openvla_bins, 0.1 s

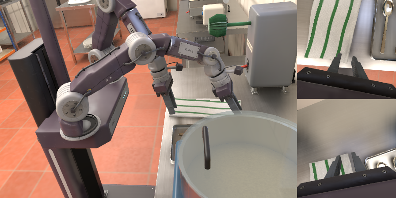R 353 49 1006, 54 77 34, -26 54 -80, 34. L 104 40 1083, 34 83 44, -26 53 -80, 34. Camera 1551, -12 -84 -52

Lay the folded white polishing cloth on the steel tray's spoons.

128 128 128 128 128 128 80 128 128 128 128 128 127 78
